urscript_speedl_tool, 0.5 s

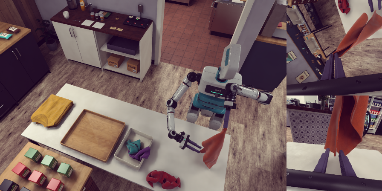R 466 1594 722, 87 25 -42, -44 1 -90, 33. L 538 1142 681, -15 64 -75, 46 72 52, 4. Base. Camera 1721, 0 77 64, 100 1 0

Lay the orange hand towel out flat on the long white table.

speedl(in_tool([0.008, -0.009, 0.057, 0.08, -0.01, -0.03]), a=5) # right
rq_move(184) # right
speedl(in_tool([0.000, 0.000, 0.000, 0.00, 0.00, 0.00]), a=5) # left
rq_move(252) # left
set_base([0.000, 0.000, 0.000])
